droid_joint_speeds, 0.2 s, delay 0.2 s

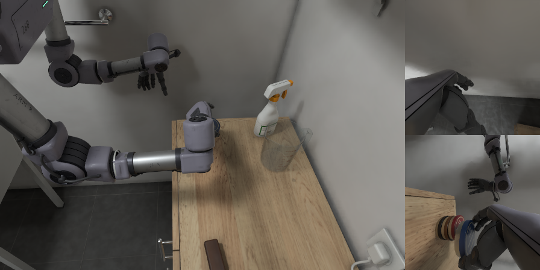R joints 10 0 84 -122 83 46, 486 -27 122, 57 40 -72, -49 87 10, 69, tips 15 6 125, 25 93 125, 5 86 125, -14 83 121, -35 80 111. L joints -8 -9 108 -27 -113 117, 306 280 38, 13 -25 -96, 57 -78 28, 96, tips 15 12 123, 26 -105 124, 5 -106 125, -16 -106 122, -40 -102 103. Torso joints 548. Camera 389 -617 712, 9 68 -73, 100 -9 4

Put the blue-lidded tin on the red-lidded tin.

[-0.03, -0.06, 0.01, -0.04, -0.05, -0.04, 0.44, 0.000, 0.000, 0.000, 0.000, 0.000, 0.000, 0.000, 0.000, 0.000, 0.000, 0.000, 0.000, 0.000, 0.000, 0.000, 0.00, 0.00, 0.00, 0.00, 0.00, 0.00, 0.00, 0.000, 0.000, 0.000, 0.000, 0.000, 0.000, 0.000, 0.000, 0.000, 0.000, 0.000, 0.000, 0.000, 0.000, 0.000, 0.000]
